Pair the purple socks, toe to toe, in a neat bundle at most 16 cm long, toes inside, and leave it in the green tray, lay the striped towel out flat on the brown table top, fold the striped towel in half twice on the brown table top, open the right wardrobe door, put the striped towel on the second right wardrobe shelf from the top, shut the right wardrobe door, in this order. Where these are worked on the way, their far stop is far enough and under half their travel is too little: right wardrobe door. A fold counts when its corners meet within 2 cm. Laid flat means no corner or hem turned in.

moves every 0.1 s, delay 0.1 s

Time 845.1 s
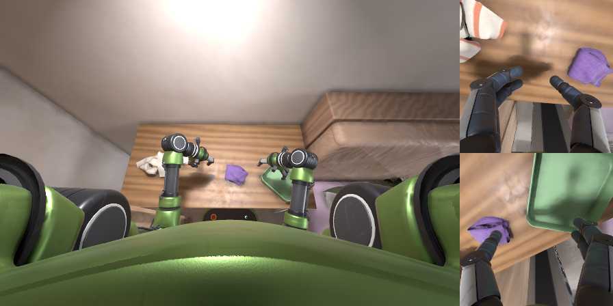C566 R544693309501600500589499454116t500432646i512566647m488566647e546651217 L459693318500600500600500500043t500531646i512471647m488470647e440654233 E500566

R445507503500496501500t500496500i500504500m500504500 L474497502
R446510504 L474498502
R447514505501497501500t500498500i500502500m500502500 L475498502
R448519506501497501500i500501500 L475498502499500500500
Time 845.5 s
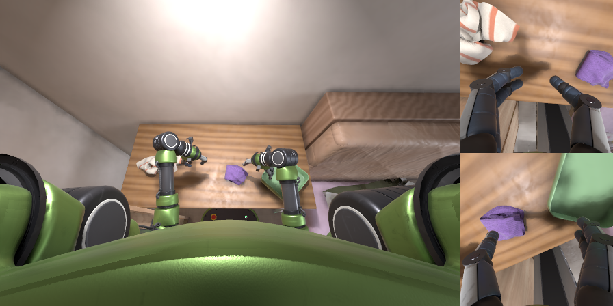C566 R528695311501600500591499458126t500427646i512572647m488571647e553651219 L451692319500600500600500500043t500531646i512471647m488470647e441654234 E500566

R448523506501497501500t500498500i500502500m500502500 L475497502
R451523505500497501500i500501500 L476497502
R456522504i500501500 L478498503
R465518503500498501500 L482498502
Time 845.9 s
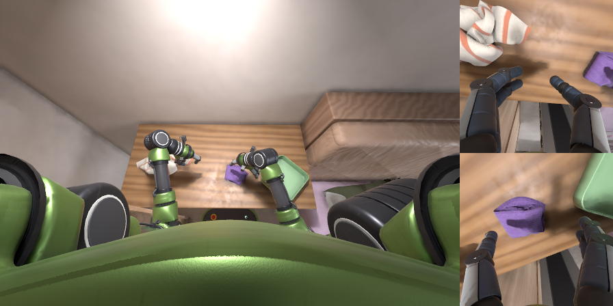C566 R512701313501600500592499460126t500425646i512574647m488574647e558653225 L443692320500600500600500500043t500531646i512471647m488470647e441655237 E500566

R474514502 L485498501
R484508500
L495498499
hold
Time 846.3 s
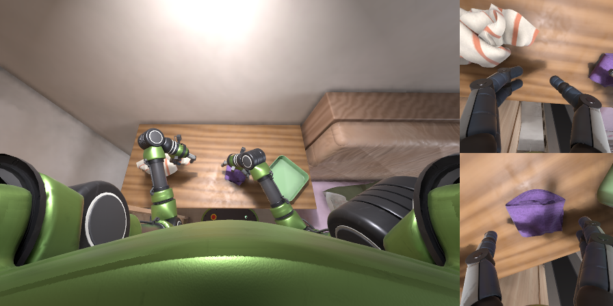C566 R502706314501600500592499462126t500425646i512574647m488574647e558654230 L438691321500600499600500500043t500531646i512471647m488470647e441655239 E500566

hold
hold
R501503499
R501507499
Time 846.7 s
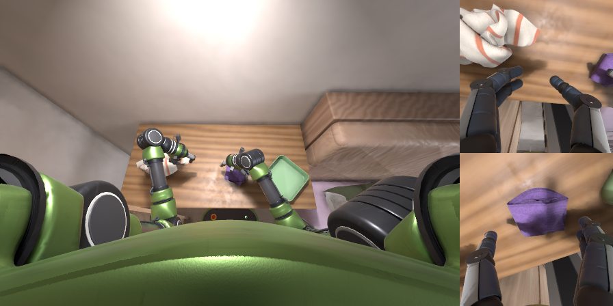C566 R501707314500600500592500462126t500425646i512574647m488574647e558654231 L438691321500600499600500500043t500531646i512471647m488470647e441655239 E500566

R502512499
R503516500
R504520500
R503522500
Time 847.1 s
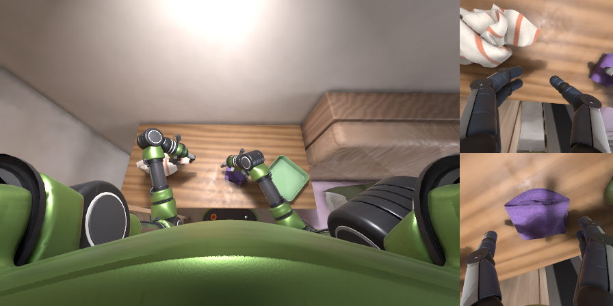C566 R502711314501600500592499462126t500425646i512574647m488574647e558654230 L438691321500600499600500500043t500531646i512471647m488470647e441655239 E500566

R502525498
R501525497
R501525497 L500500499
R501523497
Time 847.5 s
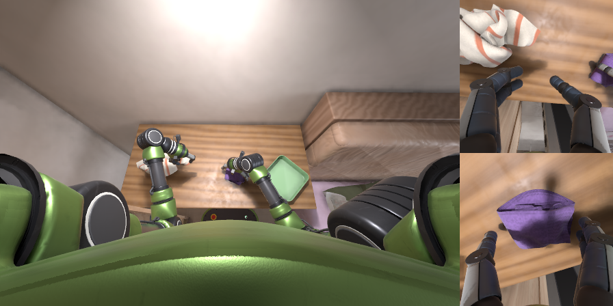C566 R502718314501600500592499462126t500425646i512574647m488574647e557654230 L438691321500600499600500500043t500531646i512471647m488470647e441655239 E500566

R501519499
R500515500
R500510500
hold
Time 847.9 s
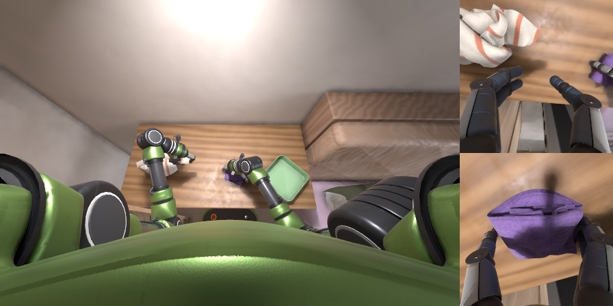C566 R503724314500600500592499462126t500425646i512574647m488574647e557654231 L438691321500600499600500500043t500531646i512471647m488470647e441655239 E500566

hold
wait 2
Rt500502500i500499500m500499500
Rt500505502i500496502m500496501
Rt500502500i500499500m500499500
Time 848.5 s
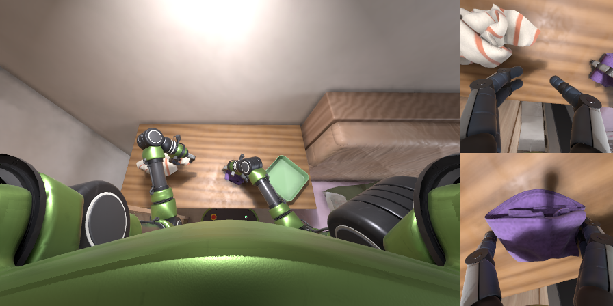C566 R503725314500600500592500462126t500426646i512573647m488573647e557654231 L438691321500600499600500500043t500531646i512471647m488470647e441655239 E500566

Rt500503501i500497501m500497501
Rt500504501i500497501m500497501
Rt500500499i500499499m500499499
Rt500499500i500500499m500501500
Rt500503501i500498501m500498501
Rt500503499i500497499m500497499
Rt500502499m500497499
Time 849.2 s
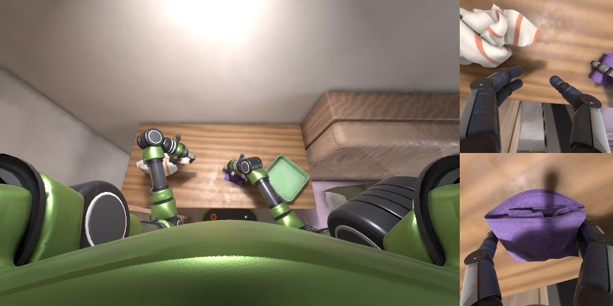C566 R503725314500600500592500462124t500429647i512570647m488571648e557654231 L438691321500600499600500500043t500531646i512471647m488470647e441655239 E500566

Rt500501498
hold
Rt500505501i500497501m500497501
Rt500506501i500495501m500495501
Rm500495501
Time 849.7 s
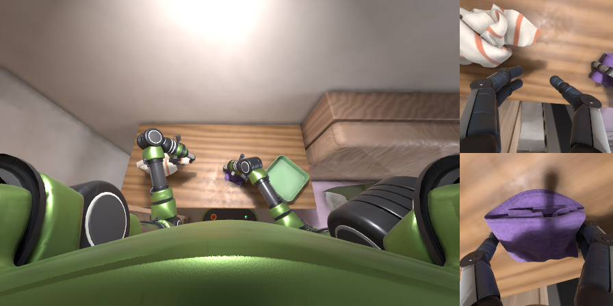C566 R503725314500600500592500462116t500433646i512566646m488567647e557654231 L438691321500600499600500500043t500531646i512471647m488470647e441655239 E500566

Rt500504501i500496501m500496501
Rt500503500i500497500m500497500
Ri500497500m500497500
Rt500502500
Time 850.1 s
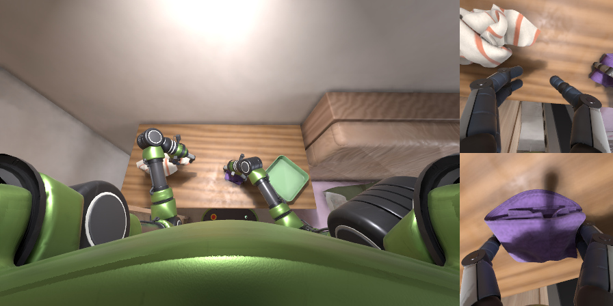C566 R503725314500600500592500462104t500440647i512561647m488561648e557654231 L438691321500600499600500500043t500531646i512471647m488470647e441655239 E500566

Rt500502500i500498500m500498500
Rt500503500i500498500m500498500
Ri500498500m500498500
Rt500502500i500497500m500498500
Rt500502500i500497500m500497500
Rt500502500i500497500
Rt500503500m500497500
Ri500497500
Rt500503500m500497500
Rt500503500i500497500
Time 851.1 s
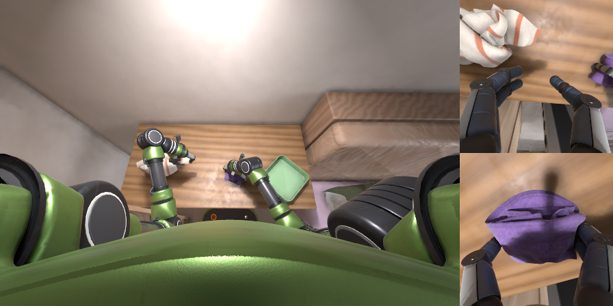C566 R503725314500600500592500462091t500446647i512554647m488555648e557654231 L438691321500600499600500500043t500531646i512471647m488470647e441655239 E500566

Ri500497500m500497500
Rt500503500i500497500
Ri500497500m500497500
Rt500503499i500497500
Rt500503499i500497500m500497499
Rt500503500i500496500m500496500
Rt500504500i500495500m500495500
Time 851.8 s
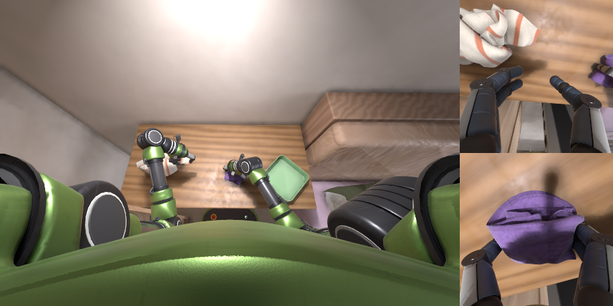C566 R503725314500600500592500462081t500451646i512549647m488550647e557654231 L438691321500600499600500500043t500531646i512471647m488470647e441655239 E500566

Rt500505500i500495500m500495500
Ri500496500
Rt500505499i500495499m500496499
Rt500505499i500495499m500495499
Rt500505500i500494500m500495500
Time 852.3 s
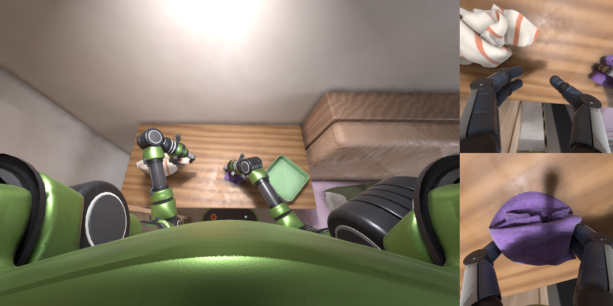C566 R503725314500600500592500462070t500457645i512544647m488544647e557654231 L438691321500600499600500500043t500531646i512471647m488470647e441655239 E500566

Rt500505500i500494500m500494500
hold
hold
Rt500502500i500497500m500497500
Ri500498500m500498500
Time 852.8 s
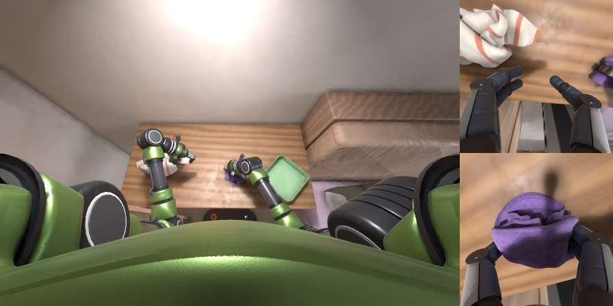C566 R503725314500600500592500462059t500462645i512538646m488538647e557654231 L438691321500600499600500500043t500531646i512471647m488470647e441655239 E500566

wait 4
Rt500500501
Rt500502500m500498500
Rt500506500i500496500m500496500
Rt500506499i500495500m500495500
Rt500505499
Rt500504500i500496500m500496500
Rt500502500
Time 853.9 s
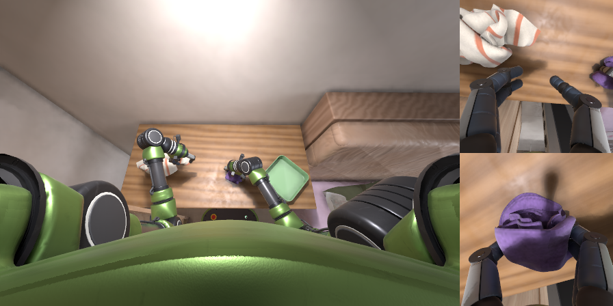C566 R503725314500600500592500462049t500467645i512534647m488534647e557654231 L438691321500600499600500500043t500531646i512471647m488470647e441655239 E500566

hold
Rt500501500i500498500
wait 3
R500498499
R500497498
R500495498
R500493498
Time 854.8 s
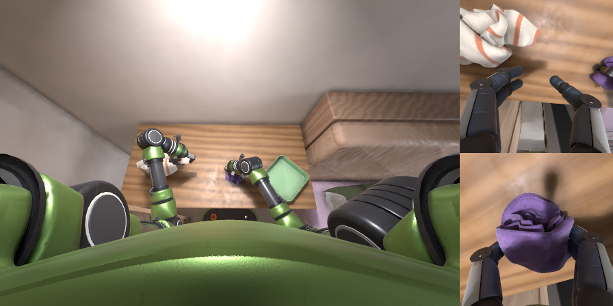C566 R503725313500600500592500462046t500469645i512531647m488532647e557654231 L438691321500600499600500500043t500531646i512471647m488470647e441655239 E500566

R500491499
R500490499
R500489500
R499489500
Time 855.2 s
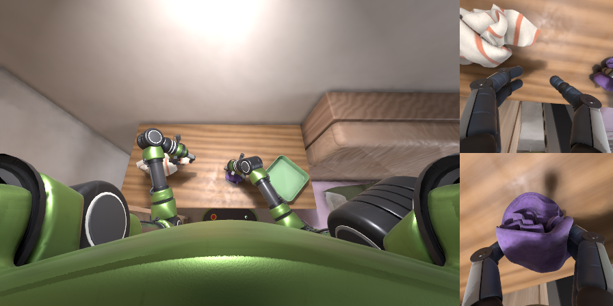C566 R502723313500600500593500462045t500469645i512531647m488532647e557654230 L438691321500600499600500500043t500531646i512471647m488470647e441655239 E500566

R499490501
R499491500
R500493500
R500494500
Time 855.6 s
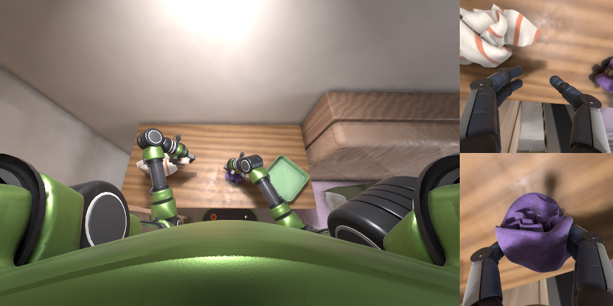C566 R502720314500600500592500462045t500469645i512531647m488532647e557654231 L438691321500600499600500500043t500531646i512471647m488470647e441655239 E500566

hold
hold
hold
hold
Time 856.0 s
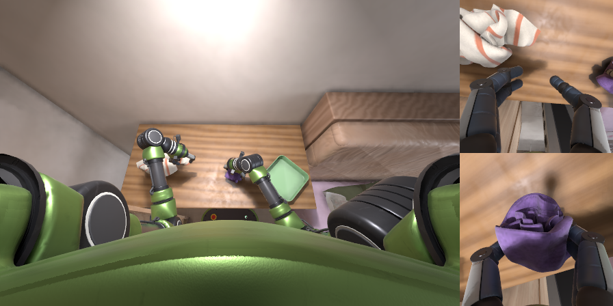C566 R502718314500600500592500462045t500469645i512531647m488532647e557654231 L438691321500600499600500500043t500531646i512471647m488470647e441655239 E500566

R501497499
R501494498
R501489498
R501485499
R502482499
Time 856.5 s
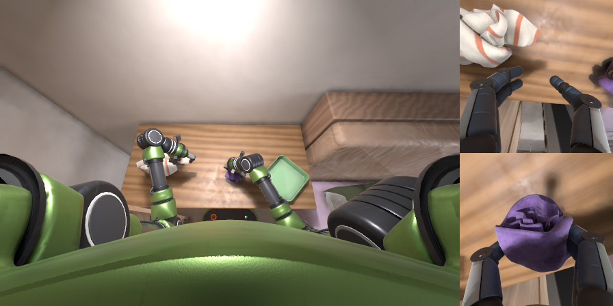C566 R502717314500600500592500462045t500469645i512531647m488532647e557653230 L438691321500600499600500500043t500531646i512471647m488470647e441655239 E500566

R504480498
R505480498
R505481497
R505482497500499500500
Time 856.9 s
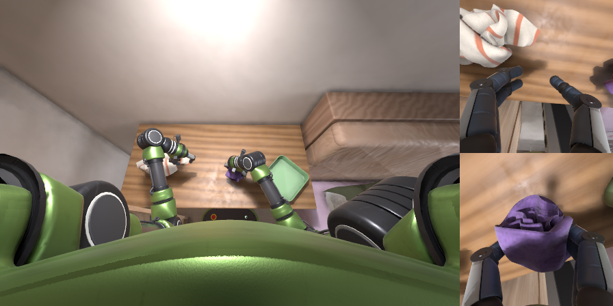C566 R503711314500600500592500462045t500469645i512531647m488532647e558653229 L438691321500600499600500500043t500531646i512471647m488470647e441655239 E500566

R506483497
R509484497500498500500
R512485497
R514486496500498500500
